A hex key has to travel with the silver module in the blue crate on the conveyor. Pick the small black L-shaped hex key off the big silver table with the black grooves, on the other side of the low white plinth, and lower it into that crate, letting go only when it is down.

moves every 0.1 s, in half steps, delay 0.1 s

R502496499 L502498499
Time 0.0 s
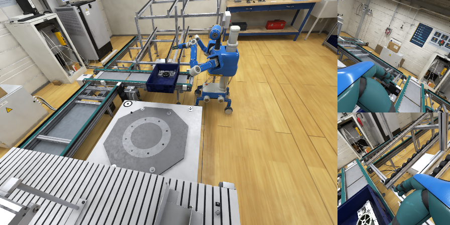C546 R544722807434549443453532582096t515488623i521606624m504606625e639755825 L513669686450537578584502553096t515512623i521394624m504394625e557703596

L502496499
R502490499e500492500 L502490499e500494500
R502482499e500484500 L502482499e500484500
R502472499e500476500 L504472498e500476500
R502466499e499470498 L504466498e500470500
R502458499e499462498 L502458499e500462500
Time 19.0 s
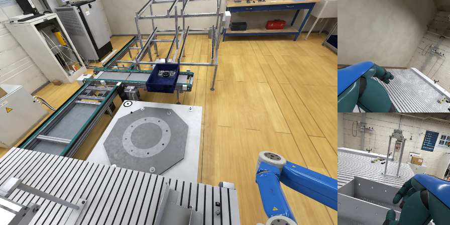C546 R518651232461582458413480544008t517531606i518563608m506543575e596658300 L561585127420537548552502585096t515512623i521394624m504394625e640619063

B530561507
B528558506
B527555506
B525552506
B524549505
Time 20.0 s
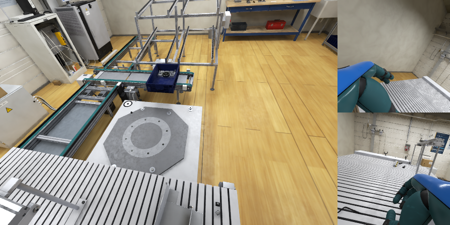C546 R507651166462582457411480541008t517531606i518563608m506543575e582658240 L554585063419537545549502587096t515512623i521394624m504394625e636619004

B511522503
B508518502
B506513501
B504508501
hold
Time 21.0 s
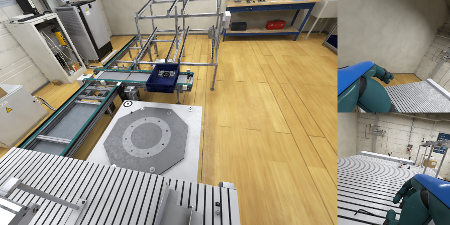C546 R505651154463582456411480540008t517531606i518563608m506543575e580658230 L553585052418537544548502588096t515512623i521394624m504394625e635619000

R485510492499500498500
R465526484498500496500
R443542475495498496500
R429554471495498494500
R423564468495498494500
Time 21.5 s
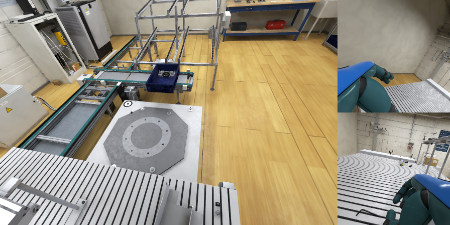C546 R496658150465582455410484540008t517531606i518563608m506543575e576661223 L553585052418537544548502588096t515512623i521394624m504394625e635619000

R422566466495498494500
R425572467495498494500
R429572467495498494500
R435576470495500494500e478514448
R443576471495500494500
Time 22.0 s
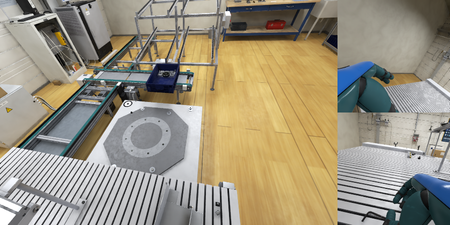C546 R476677141472582450408492539008t517531606i518563608m506543575e570667210 L553585052418537544548502588096t515512623i521394624m504394625e635619000

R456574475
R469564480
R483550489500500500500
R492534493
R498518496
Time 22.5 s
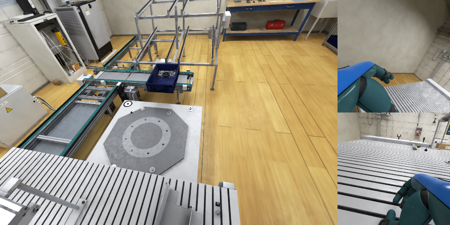C546 R467694136475582449408496538008t517531606i518563608m506543575e568671201 L553585052418537544548502588096t515512623i521394624m504394625e635619000

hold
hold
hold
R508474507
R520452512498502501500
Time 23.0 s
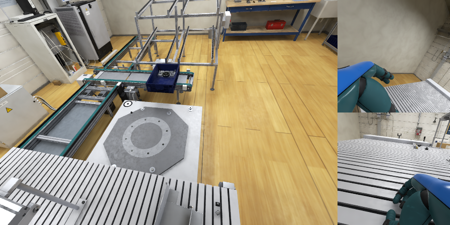C546 R467695136475582449408496539008t517531606i518563608m506543575e569671202 L553585052418537544548502588096t515512623i521394624m504394625e636619000

R544444529
R565458543e530498563
R565496543500502500500e539508559
R551532530e539518541
R528546515
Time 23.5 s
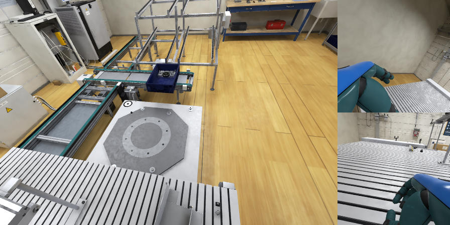C546 R479688144473582449409495540008t517531606i518563608m506543575e576672214 L553585052418537544548502588096t515512623i521394624m504394625e635619000

R511538503
R504522498
hold
R503498501
hold
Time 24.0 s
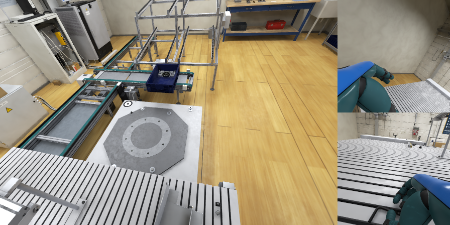C546 R481695145473582449409496540008t517531606i518563608m506543575e578674215 L553585052418537544548502588096t515512623i521394624m504394625e635619000

hold
R502498499
R504500500
R507502501
R509506500
R506506499
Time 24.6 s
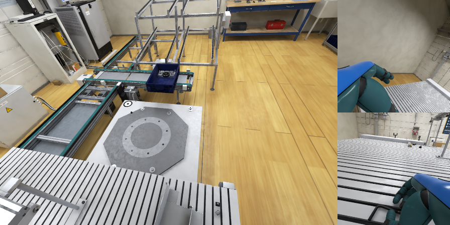C546 R482696145473582449409496540008t517531606i518563608m506543575e579675215 L553585052418537544548502588096t515512623i521394624m504394625e635619000

R504508500
R503508501
R502496499
R500496500
R500496500
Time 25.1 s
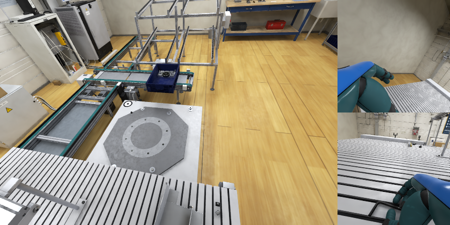C546 R482697145473582449409496540008t518531606i518563608m506543575e580675215 L553585052418537544548502588096t515512623i521394624m504394625e635619000

hold
hold
hold
Rt500502501i500497500
Rt500505500i501495500
Ri501495500
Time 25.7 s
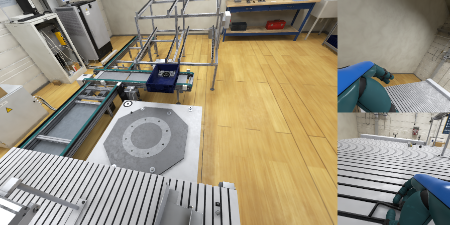C546 R482697145473582449409496540005t518532607i518561608m506543574e580675215 L553585052418537544548502588096t515512623i521394624m504394625e635619000

Ri501495500
Ri500495500
Rt500501500i500495500
Rt500497500i500495499
Rt500499500i500498499
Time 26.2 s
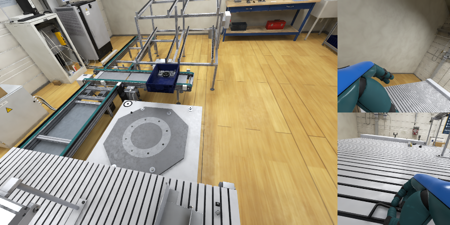C546 R482698145473582449409496540000t518535606i519554608m506543574e580675215 L553585052418537544548502588096t515512623i521394624m504394625e635619000

Ri500498499
R503498501t500504500i500498500
R503500501t500505500
Rt500505500
Rt500501499i501498498
Rt500502498i501495497m500500497
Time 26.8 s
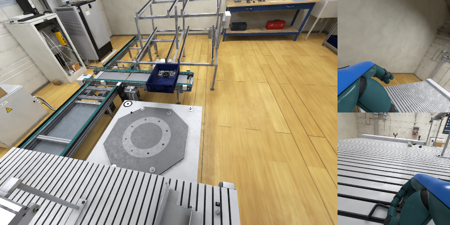C546 R483697145473582449409495540000t518537607i519553609m506543574e580676215 L553585052418537544548502588096t515512623i521394624m504394625e635619000

Rt500504497i501493495
Rm500500497
R503496501t500506497m500500497
R502490499m500500497
R502480499t500505498m500500497
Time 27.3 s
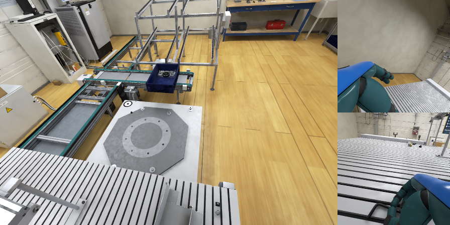C546 R483697145474582449409496540000t518537606i519552608m506543570e580675215 L553585052418537544548502588096t515512623i521394624m504394625e635619000

R500464500t500503499i501496498m500500497
R503450501t500502499i501497498m500500497
R504434500503500501500m500501498
R508424498505498504500
R513412495509498509500
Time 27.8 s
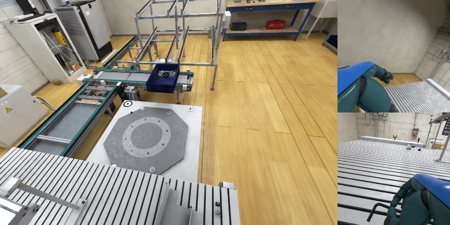C546 R483684144473582450409494540000t518536606i520552608m506544566e576671216 L553585052418537544548502588096t515512623i521394624m504394625e635619000

R522404491510500511500e478464505
R534398487511500512500e475460504
R545404484513500512500e479466502
R559412479514500513500e481472498
R570424473512500514500t500503498m500500501e484476495
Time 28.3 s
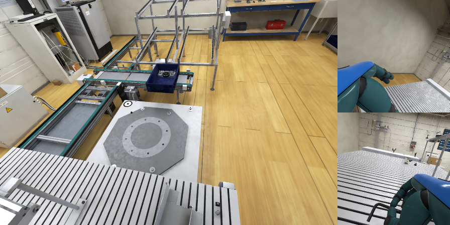C546 R492661141463583459410480539000t518536606i520552608m506544566e571662217 L553585052418537544548502588096t515512623i521394624m504394625e635619000

R579444471511500512500t500504498i500496498
R581458470510500511500m500500499
R579472471510498511500t501505498i501495497m500500498
R574482473509498509500m500500497
R567490477508500507500t500506497i501494496
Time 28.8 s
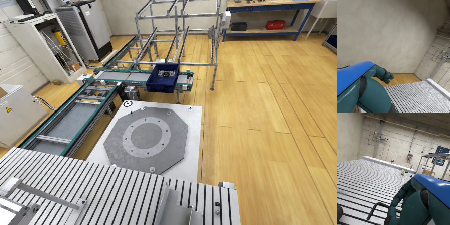C546 R511651134455582466413467536000t518536606i519552608m507544565e569660214 L553585052418537544548502588096t515512623i521394624m504394625e635619000

R555494481507500505500m500501498
R532496488t500505498i501495497
Rt501503499i501497498m500501500
Rt500503499m500499502
Rm500499503
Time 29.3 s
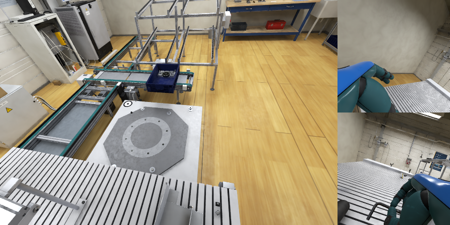C546 R518650132453582469414464535000t518536607i519552608m507545563e567660211 L553585052418537544548502588096t515512623i521394624m504394625e635619000

hold
Rm500500502 B499499500
B498495500
B496491499
B493486499
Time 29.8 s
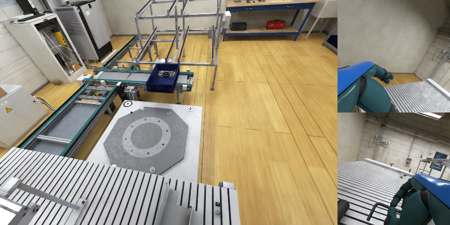C546 R518650133453583469413464535000t518536607i520552608m507544566e567660214 L553585052418537544548502588096t515512623i521394624m504394625e635619000

B490482498
B489477498
B487473498
R501498506 B484470497
B482466497
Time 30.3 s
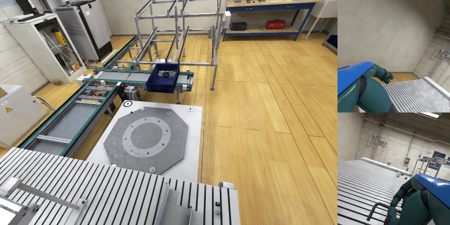C546 R520651149453583469414464535000t518536607i520552608m507544566e571660229 L555585068419537545549502587096t515512623i521394624m504394625e636619011

B481462497
B479457496
B476454496
B475451496
B473448495
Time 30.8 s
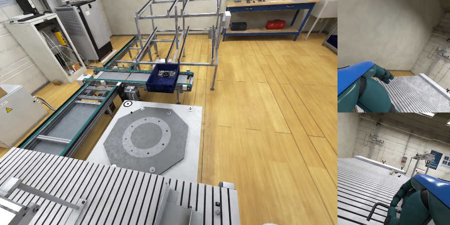C546 R525650176452583470414464536000t518536607i520552608m507544566e576660256 L558585095419537546550502586096t515512623i521394624m504394625e639619037

B472446495
B471443495
B470441495
B469439495
B467436494
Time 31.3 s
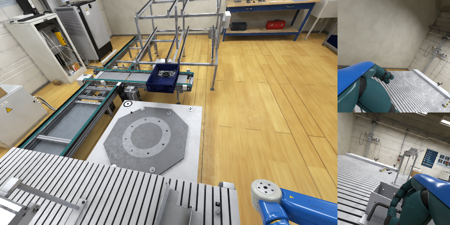C546 R531651213452582471415464538000t518536607i520552608m507544566e584660291 L563585131420537548552502585096t515512623i521394624m504394625e643619071

B466435494
B467435494
B466433494
B466433494
B465432494
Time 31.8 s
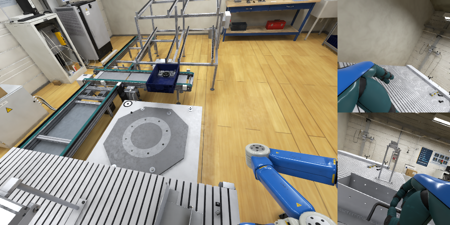C546 R539651256451582472416464540000t518536607i520552608m507544566e594660332 L569585173421537549554502584096t515512623i521394624m504394625e648619111

B465432494
B465432494
B465432494
B466434494
B467436494
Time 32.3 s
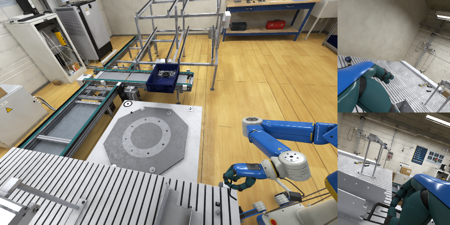C546 R549650299450582473417464542000t518536607i520552608m507544566e605660374 L577585216422537551556502583096t515512623i521394624m504394625e654619152

B467436494
B468437495
B469439495
B470442495
B471444495
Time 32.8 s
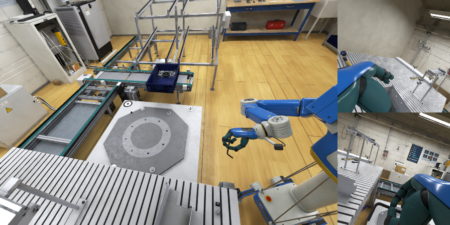C546 R558650338450582474418464544000t518536607i520552608m507544566e616660412 L585585255423537553557502582096t515512623i521394624m504394625e660619189

B473447495
B474449495
B476453496
B478457496
B480460496
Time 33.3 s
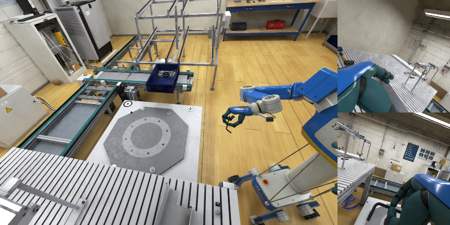C546 R566651370449582474418464545000t518536607i520552608m507544566e625660442 L591585286424537554559503581096t515512623i521394624m504394625e666619218

B481463497
B483467497
B485471497
B488475498
B490479498
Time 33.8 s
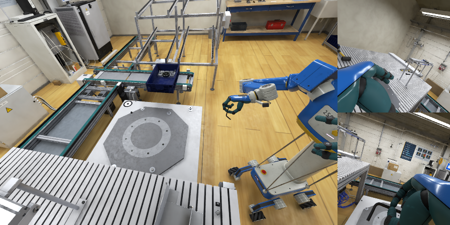C546 R572650389449582475419464546000t518536607i520552608m507544566e631660461 L596585306425537555559502580096t515512623i521394624m504394625e670619237

B492484499
B494488499
Rt501503498 B496493499
hold
B499498500
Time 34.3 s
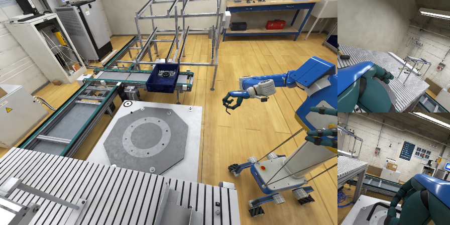C546 R574651396449582475419464546000t518536606i520552608m507544566e633660468 L597585312425537555560502580096t515512623i521394624m504394625e671619243

B499495500
B499491500
B498487499
B497483498
B496479498
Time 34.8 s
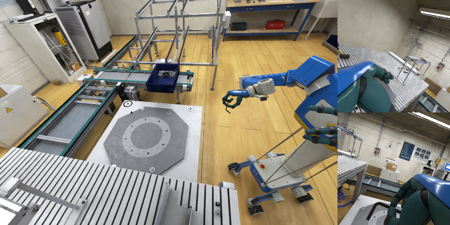C546 R574650400449582476419464546000t518536606i520552608m507544566e634660474 L597585316425537555560502580096t515512623i521394624m504394625e671619249

B495476498
B494472498
B494469498
B494465498
B493462497
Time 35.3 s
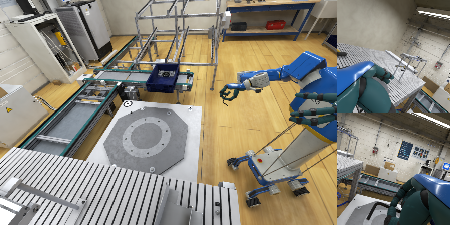C546 R574650418449582476420464547000t518536606i520552608m507544566e635660490 L597585333426537556561502579096t515512623i521394624m504394625e670619265

B492459497
B491455496
B491452496
B490449496
B489446496
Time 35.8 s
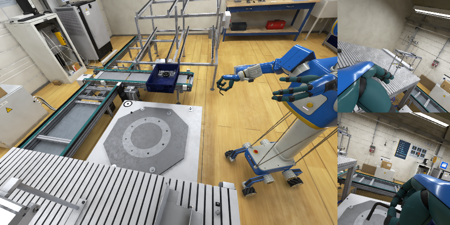C546 R575650445448582477420464548000t518536606i520552608m507544566e637660516 L597585360426537557562502579096t515512623i521394624m504394625e668619291

B489443496
B489440495
B488439495
B487437495
B487434495
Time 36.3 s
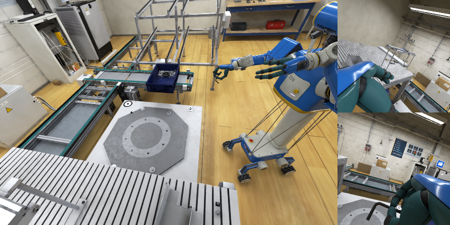C546 R577651480448582477421464549000t518536606i520552608m507544566e640660550 L597585395427537558563502578096t515512623i521394624m504394625e668619324

B487432495
B487430495
B486429494
B486427494
B486427494
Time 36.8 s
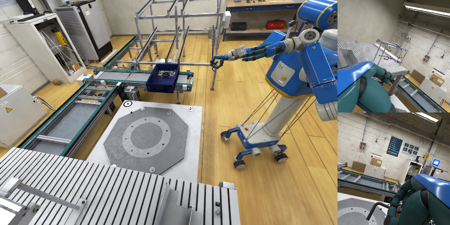C546 R580650521448582479422464551000t518536606i520552608m507544566e644660590 L598585435429537560565502576096t515512623i521394624m504394625e667619363

B486426495
B485425494
B485425494
B485424494
B485425494
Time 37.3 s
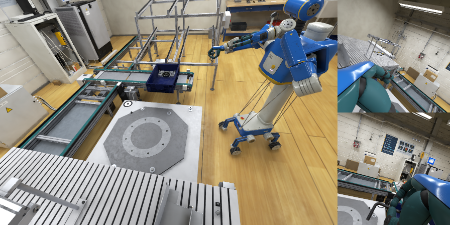C546 R584650565447582480423464553000t518536606i520552608m507544566e649660632 L600585479430537561566502575096t515512623i521394624m504394625e668619405

B485424494
B485424494
B485424494
B485425495
B486426495
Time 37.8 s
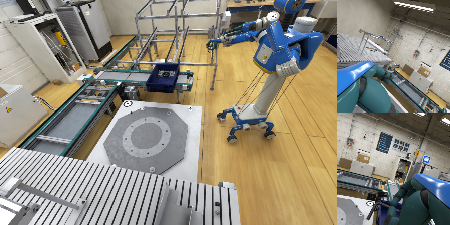C546 R589650609447582481424464554000t518536606i520552608m507544566e656660675 L603585523431537563568502573096t515512623i521394624m504394625e670619448

B486427494
B486429494
B486430494
B487430495
B487433495
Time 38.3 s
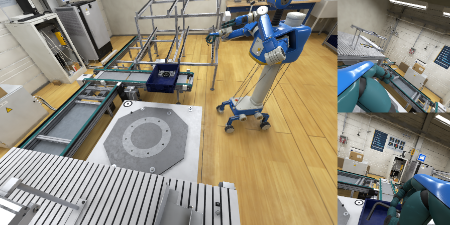C546 R594650651446582482425464556000t518536606i520552608m507544566e663660716 L607585565432537564569502572096t515512623i521394624m504394625e672619488

B487435495
B487436495
B488438495
B489441495
B489443496
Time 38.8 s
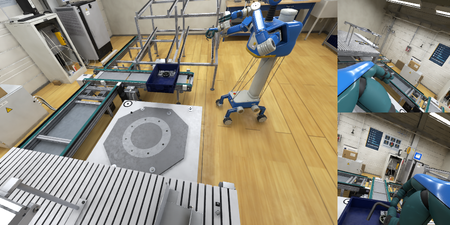C546 R600650688446582483427464557000t518536606i520552608m507544566e669660751 L611585601434537565571502571096t515512623i521394624m504394625e674619523

B490447496
B490449496
B490452496
B491454497
B492459497
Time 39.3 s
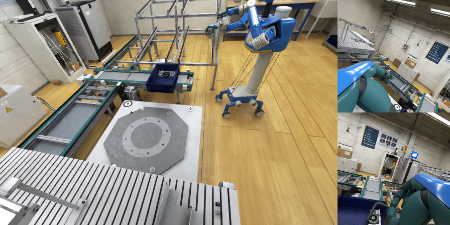C546 R605650717446582483427464558000t518536606i520552608m507544566e675660779 L615585630435537566572502570096t515512623i521394624m504394625e677619551

B493461497
B493465497
B494468497
B495472498
B496476498
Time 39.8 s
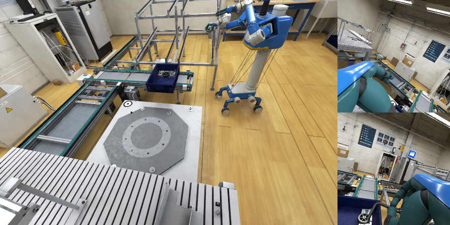C546 R609651737446582484428464559000t518536606i520552608m507544566e679660798 L618585650435537567572502569096t515512623i521394624m504394625e679619570

B496479498
B496483499
B497487499
B498491499
B499494500
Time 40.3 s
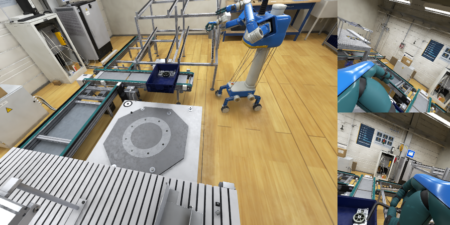C546 R611650746446582484428464560000t518536606i520552608m507544566e682660807 L619585659436537567573502569096t515512623i521394624m504394625e680619579

hold
hold
hold
hold
hold
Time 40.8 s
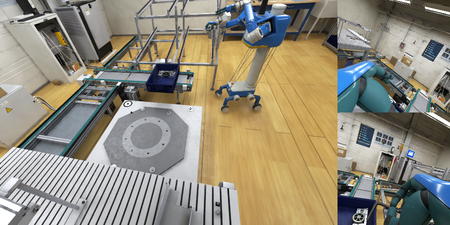C546 R610650746446582484428464559000t518536606i520552608m507544566e682660807 L619585659436537567573502569096t515512623i521394624m504394625e680619580

hold
hold
B503500500
B509499500
B518497501
B527496501
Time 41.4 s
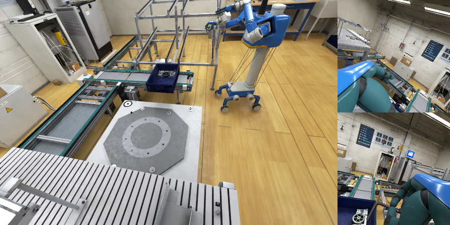C546 R608650746445582484428463559000t518536606i520552608m507544566e678660808 L617585659435536567573502569096t515512623i521394624m504394625e676619580

B535495501
B543494501
B550493501
B556493501
B561492502
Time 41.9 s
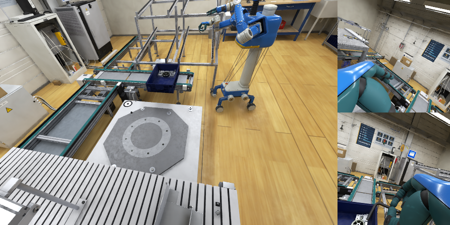C546 R583650749445582484428464559000t518536606i520552608m507544566e653660810 L592585662435537567572502569096t515512623i521394624m504394625e653619583

B564491502
B568490502
B570490502
B571490502
B571491502
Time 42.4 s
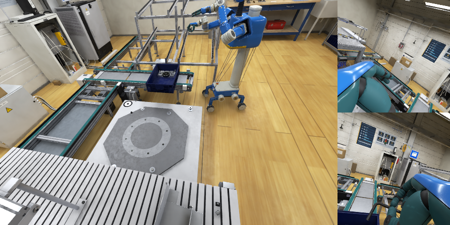C546 R546650753446582484427464559000t518536606i520552608m507544566e616660814 L556585666435537566572502570096t515512623i521394624m504394625e618619587

B569491502
B566491501
B564491501
B559492502
B552493502
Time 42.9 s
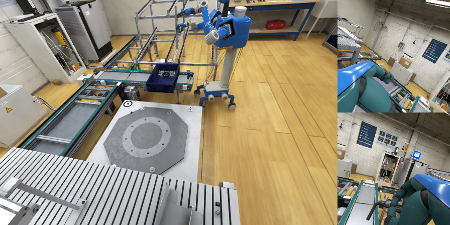C546 R510651756446583483427464558000t518536606i520552608m507544566e581660818 L521585669434537566571502570096t515512623i521394624m504394625e584619590

B546493501
B540494501
B532496501
B523497501
B514498500
